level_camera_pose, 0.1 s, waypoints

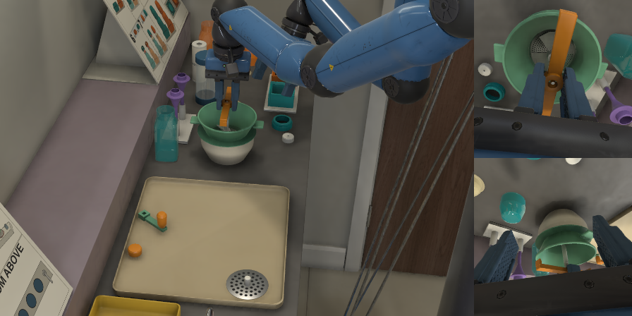R 108 889 1575, -33 90 -28, 64 -1 -77, 94. L 0 889 1475, 0 100 0, -100 0 9, 23. Base. Camera 1034, 2 58 82, 100 -3 0
R527722644467590472564499423094 L500722619500600500400500509023 B500500500

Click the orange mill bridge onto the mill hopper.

L500724619500600500400500509000
